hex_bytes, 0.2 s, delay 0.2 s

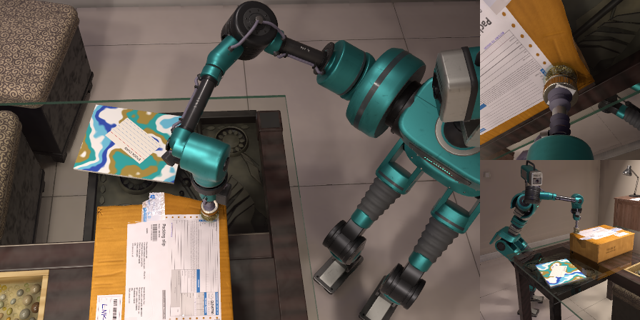R -20 995 514, 0 100 0, 32 0 95, 0. Camera 1158, 4 85 53, 100 -4 0

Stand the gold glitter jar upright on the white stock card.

801807728800800800FFF
